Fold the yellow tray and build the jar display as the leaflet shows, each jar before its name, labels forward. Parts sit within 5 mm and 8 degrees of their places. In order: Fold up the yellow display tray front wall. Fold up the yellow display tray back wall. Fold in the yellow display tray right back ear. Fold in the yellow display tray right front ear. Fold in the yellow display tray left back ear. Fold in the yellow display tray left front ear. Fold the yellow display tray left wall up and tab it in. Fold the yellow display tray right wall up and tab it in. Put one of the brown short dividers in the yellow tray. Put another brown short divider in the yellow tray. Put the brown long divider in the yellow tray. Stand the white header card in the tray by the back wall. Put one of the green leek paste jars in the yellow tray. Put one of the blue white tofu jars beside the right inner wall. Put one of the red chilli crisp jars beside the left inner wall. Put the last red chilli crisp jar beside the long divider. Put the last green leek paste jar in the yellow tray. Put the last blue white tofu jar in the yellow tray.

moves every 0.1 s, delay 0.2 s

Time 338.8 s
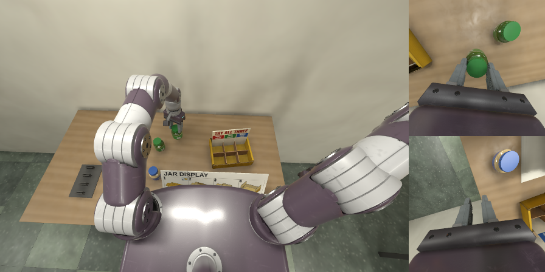C559 R608689295500600500402500519024e600562290 L466691371492599489414499552045e465582332

L510493484499518500500
L512493484499518500500
L513494484500518500500
L514495484500518500500
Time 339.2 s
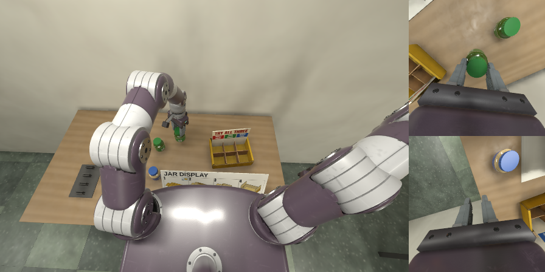C560 R608689295500600500402500519024e600562290 L471689365489599491431499573045e469577327

L515496483500518500500
L515496484500518500500
L515497486500518499500
L515499487499518500500
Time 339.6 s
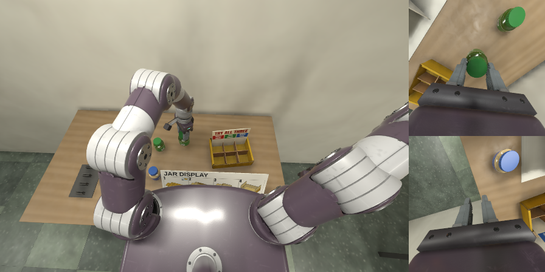C560 R608689295500600500402500519024e600562290 L478687359487599495454498589045e474573323

L516500489499518500500
L516499491500518500500
L515498492500517500500
L514498492500517500500
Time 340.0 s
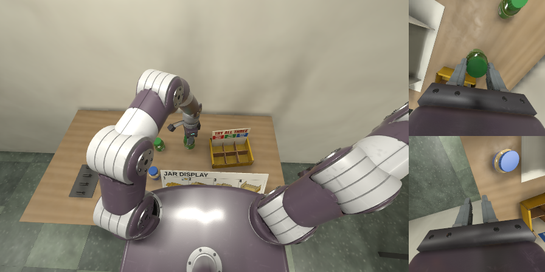C560 R608689295500600500402500519024e600562290 L485687354486599498480499598045e479572320

L514498492500518499500
L515498492500518499500
L516499491500518500500
L516499491500518500500
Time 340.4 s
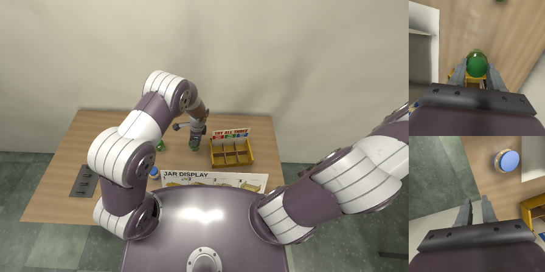C559 R608689295500600500402500519024e600562290 L492687351486599502506499600045e483571317

L516499492500518500500
L516499492500518500500
L516498493500517500500
L516497494500518500500
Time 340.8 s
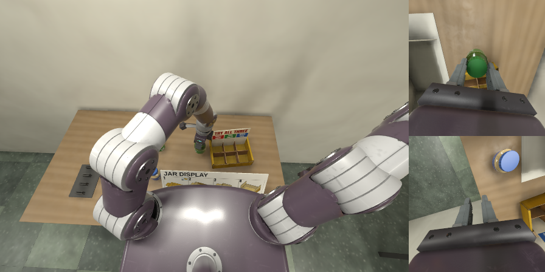C559 R608689295500600500402500519024e600562290 L499687348486599505533499594045e488570314

L516498495500518500500
L517499495500518499500
L517499496500517499500
L516499497500517500500
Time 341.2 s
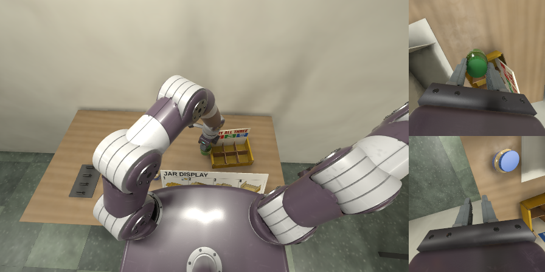C559 R608689295500600500402500519024e600562290 L507687346488599509557499582045e492570312

L517500499500518500500
L517500501500518500500
L517500502500518500500
L518500504500518499500
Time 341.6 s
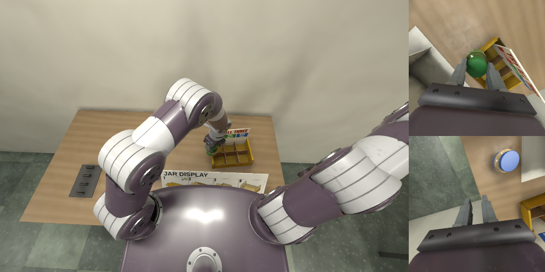C559 R608689295500600500402500519024e600562290 L515687346491599511577500564045e496571311

L518501504500518499500
L520501505501518500500
L522502506501518500500
L525501508500517499500
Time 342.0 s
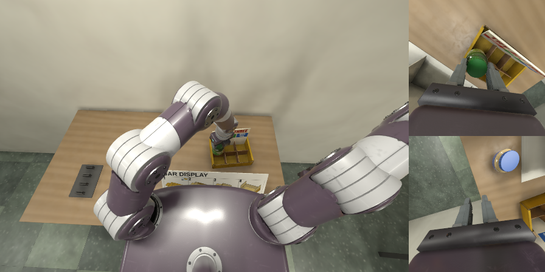C559 R608689295500600500402500519024e600562290 L523688348494599513591500541045e500574311

L527501509500516499500
L525503512500514500500
L522505513500512500500
L514506510501507499500
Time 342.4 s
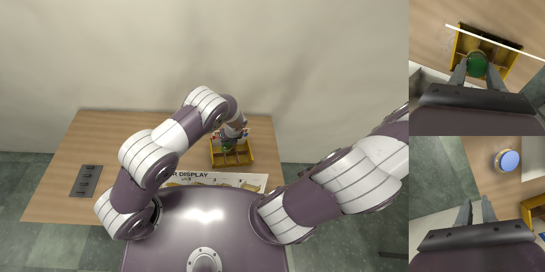C559 R608689295500600500402500519024e600562290 L535690352497599514598501517045e505579312

L506506506
L501503502
L500500500
hold
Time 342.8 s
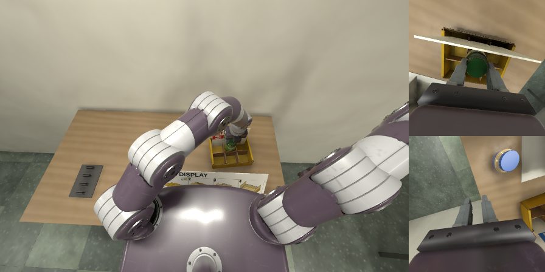C560 R607689295500600500402500519024e600562290 L539693355499599515599500511045e506584314

hold
L498499500500496500500
L498499502500492500500
L498499502500492500500
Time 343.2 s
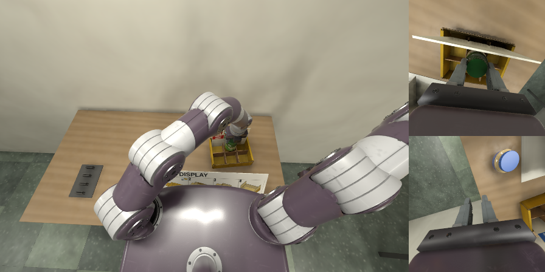C559 R607689295500600500402500519024e600562290 L539693356498599515599500514045e507584314

L498500502500493500500
L498500501500495500500
L499500500500497500500
hold
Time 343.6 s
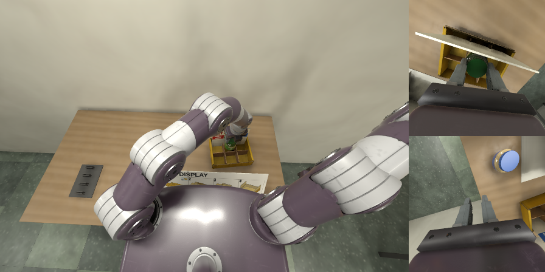C560 R607689295500600500402500519024e600562290 L539694357497599514597500524045e507586315

L499499499
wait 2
L499500499
L499502499
L499503499
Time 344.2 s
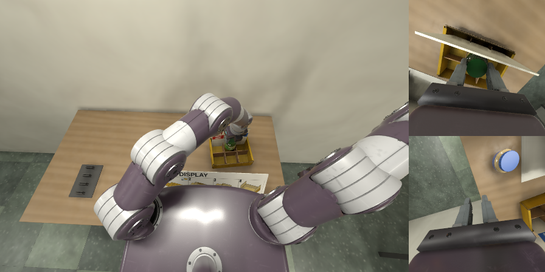C559 R608689295500600500402500519024e600562290 L539694357496599514597500525045e507586315

L500503499
L500504499
L499504499
L499504500
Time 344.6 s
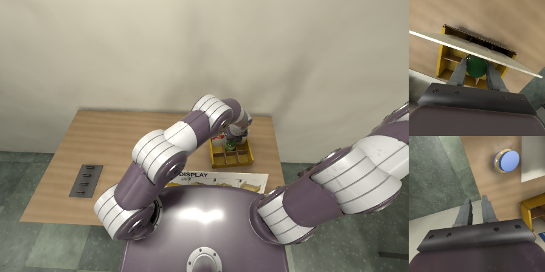C559 R607689295500600500402500519024e600562290 L539696357496599514597500525045e507588315

L499504500
L499504499
L498505498
L499505499
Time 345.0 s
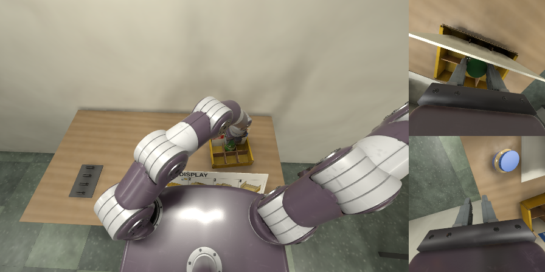C560 R607689295500600500402500519024e600562290 L539699357496599514597500525045e508590316

L499504499
L499504499
L499505498
L499504499
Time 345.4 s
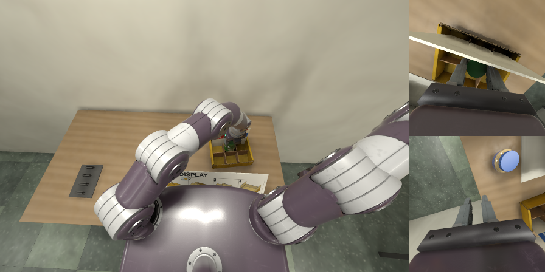C560 R607689295500600500402500519024e600562290 L539702357496599514597500525045e508592316

L499503499
L499503499
L499504498
L499504498
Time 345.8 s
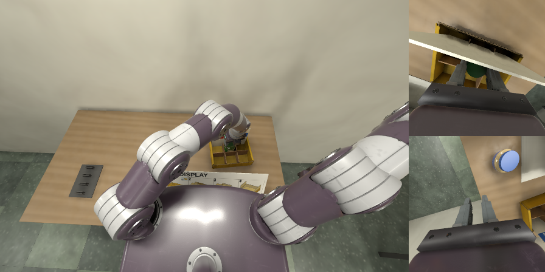C560 R607689295500600500402500519024e600562290 L539704357496599514597500525045e508594316

L499504499
L500503499
L499502499
L499501499
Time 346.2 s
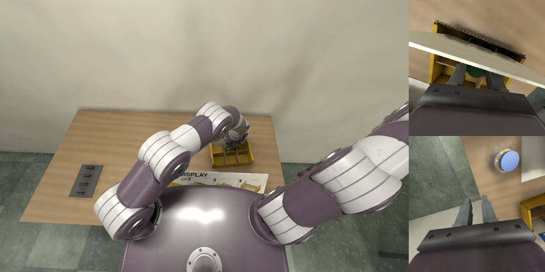C560 R607689295500600500402500519024e600562290 L539706357496599514597500525045e509596316

L499501499
L499501499
hold
L499500499
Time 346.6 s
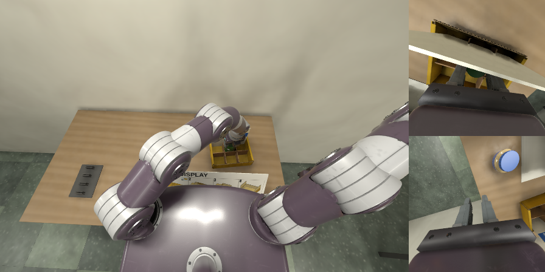C560 R607689295500600500402500519024e600562290 L539708357496599514597500525045e509598316

L499500499
L499501499
L499498499
hold
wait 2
